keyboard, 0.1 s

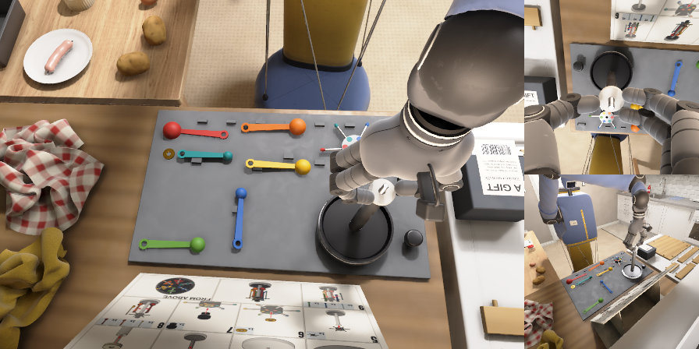R 145 478 172, 0 100 -1, -100 0 6, 27, tips 0 -27 159, 15 23 161, -15 21 160. Base. Camera 1555, -5 92 38, 100 5 0

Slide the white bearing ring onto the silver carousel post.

> f3 x15
